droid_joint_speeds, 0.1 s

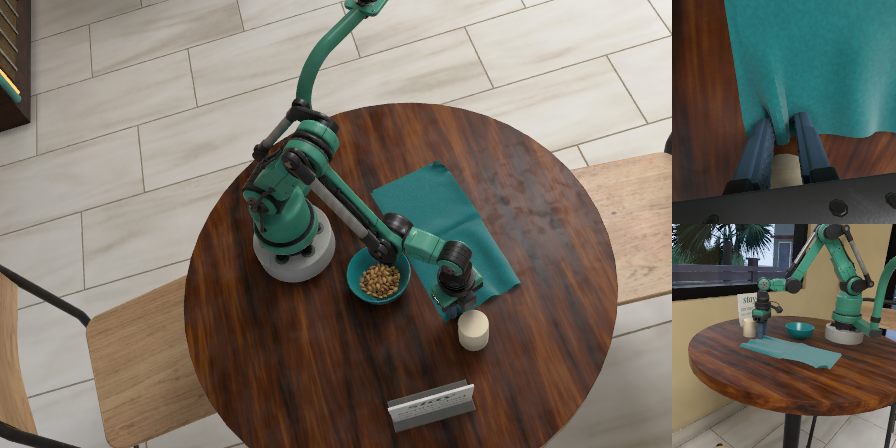R joints -4 36 150 0 90 31, 317 25 760, 0 0 -100, 44 90 0, 17. Camera 560 -387 1866, -39 35 -85, 84 52 -17

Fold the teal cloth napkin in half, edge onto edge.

[-0.02, 0.02, -0.02, 0.00, 0.00, 0.03, 0.93]
